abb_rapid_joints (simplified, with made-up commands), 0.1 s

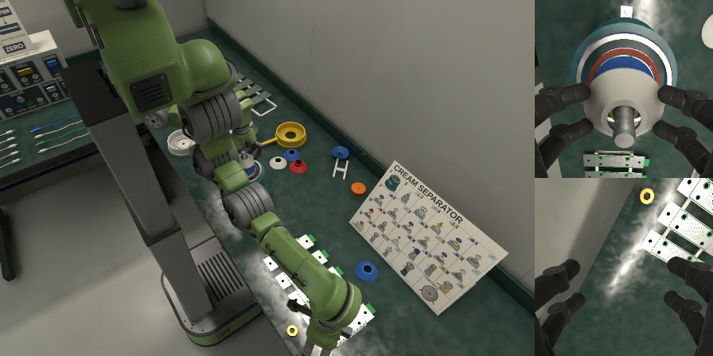R joints 90 -9 76 41 127 139 6, 81 -643 1044, 0 0 -100, 86 51 0, 79, tips 19 -47 147, 18 48 147, -18 48 147, -18 -48 147. L joints -48 -42 58 98 120 148 -11, 254 1 990, 0 0 -100, 100 1 0, 56, tips 18 36 137, 18 -36 137, -18 -36 137, -18 36 137. Torso joints 847. Base. Camera -136 -773 1919, 34 54 -77, 83 -55 -2
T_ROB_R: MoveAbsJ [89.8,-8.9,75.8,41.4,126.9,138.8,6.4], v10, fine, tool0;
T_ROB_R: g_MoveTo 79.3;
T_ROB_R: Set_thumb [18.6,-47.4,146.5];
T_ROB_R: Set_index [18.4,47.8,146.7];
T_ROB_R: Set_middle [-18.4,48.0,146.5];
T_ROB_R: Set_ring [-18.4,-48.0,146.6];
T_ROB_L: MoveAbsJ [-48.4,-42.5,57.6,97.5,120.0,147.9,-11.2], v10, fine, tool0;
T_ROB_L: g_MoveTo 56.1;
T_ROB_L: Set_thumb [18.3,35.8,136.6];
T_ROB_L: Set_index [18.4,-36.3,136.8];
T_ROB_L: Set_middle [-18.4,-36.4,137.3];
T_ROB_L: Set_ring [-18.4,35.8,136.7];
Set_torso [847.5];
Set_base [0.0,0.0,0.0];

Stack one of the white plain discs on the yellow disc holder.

T_ROB_R: MoveAbsJ [89.8,-9.0,76.3,41.3,126.6,139.2,6.2], v20, fine, tool0;
T_ROB_R: g_MoveTo 78.6;
T_ROB_R: Set_thumb [18.6,-47.2,146.5];
T_ROB_R: Set_index [18.4,47.7,146.8];
T_ROB_R: Set_middle [-18.4,47.7,146.5];
T_ROB_R: Set_ring [-18.4,-47.7,146.6];
T_ROB_L: MoveAbsJ [-48.2,-42.5,57.5,97.6,120.1,147.8,-11.3], v20, fine, tool0;
T_ROB_L: g_MoveTo 41.7;
T_ROB_L: Set_thumb [18.1,29.9,134.9];
T_ROB_L: Set_index [16.4,-27.6,134.9];
T_ROB_L: Set_middle [-20.4,-27.7,135.3];
T_ROB_L: Set_ring [-20.4,26.7,135.2];
Set_base [-0.1,0.2,0.0];
